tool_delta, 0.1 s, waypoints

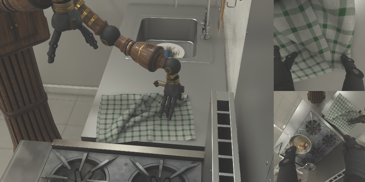R -237 642 984, 0 100 0, 80 0 60, 126, tips 0 -75 145, 23 74 147, 0 74 147, -23 74 147. L 127 1194 1305, 5 100 -2, 48 0 88, 122, tips 0 71 144, 23 -102 129, 0 -69 147, -23 -101 130. Camera 1225, -3 64 77, 100 4 0

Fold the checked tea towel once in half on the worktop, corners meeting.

R500501500 L500503502500500500489t500495502i500502502m500509502r500499499
